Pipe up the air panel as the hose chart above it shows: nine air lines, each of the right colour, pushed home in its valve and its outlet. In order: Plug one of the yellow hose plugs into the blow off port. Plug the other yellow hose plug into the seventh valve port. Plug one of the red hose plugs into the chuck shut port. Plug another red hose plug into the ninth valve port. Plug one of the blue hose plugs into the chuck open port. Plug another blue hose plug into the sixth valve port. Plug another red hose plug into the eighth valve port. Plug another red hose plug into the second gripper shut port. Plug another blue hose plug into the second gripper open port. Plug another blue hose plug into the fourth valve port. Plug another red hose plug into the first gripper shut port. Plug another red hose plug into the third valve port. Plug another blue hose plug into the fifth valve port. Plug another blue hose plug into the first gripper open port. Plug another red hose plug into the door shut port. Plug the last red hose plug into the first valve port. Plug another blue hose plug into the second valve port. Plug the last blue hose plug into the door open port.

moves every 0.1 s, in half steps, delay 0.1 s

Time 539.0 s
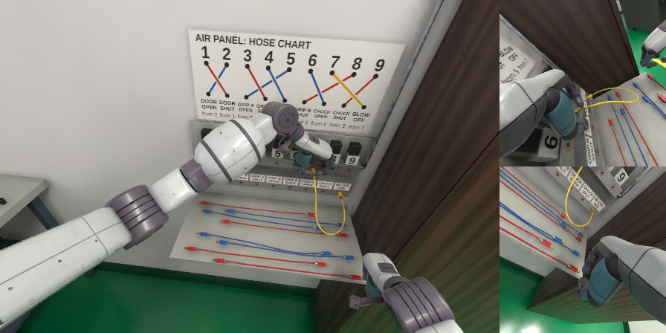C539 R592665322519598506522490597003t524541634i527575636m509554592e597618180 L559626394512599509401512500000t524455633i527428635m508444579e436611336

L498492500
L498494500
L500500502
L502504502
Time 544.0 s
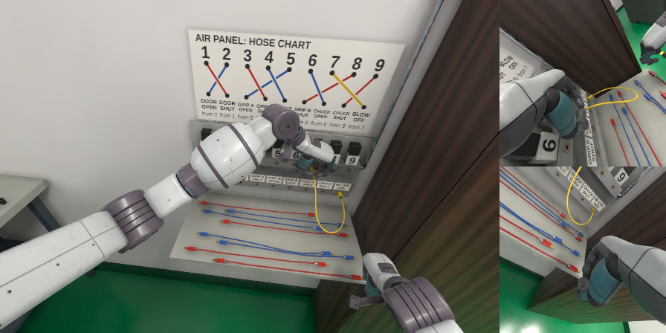C539 R591665322519598506522490597003t524541634i527575636m509554592e597618180 L558625391513598517401513500000t524454633i527432636m508446593e433614335

Lt500496500i501505499
Lt500496500
Lt500498498i500503498
Lt501494497i501506496m500500497
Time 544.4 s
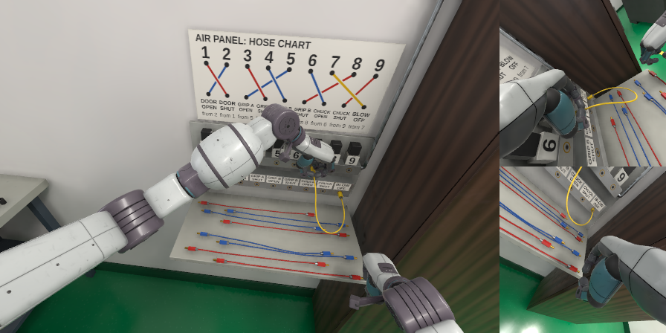C539 R591665322519598506522490597003t524541634i527575636m509554592e597618180 L558625391513598518401513500000t524452634i528435637m508446593e433614335

Lt501491495i502509494m500501496
L501500506t501490495
L502500514m500500496
L500500520m500500496
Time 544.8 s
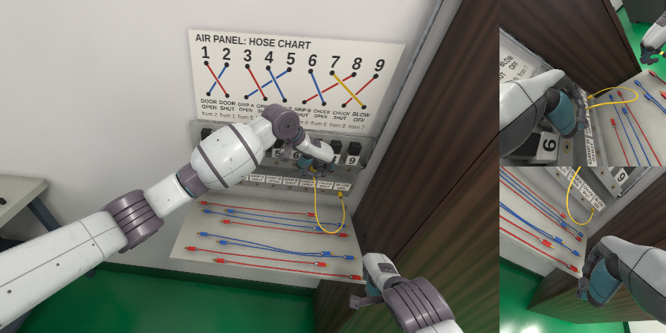C539 R591665322519598506522490597003t524541634i527575636m509554592e597618180 L558625392513598517401513500000t525452634i529435636m508446589e433614335

L499502526m500500496
L496502533m500500496
L496504539m500500496
L496504537m500500496
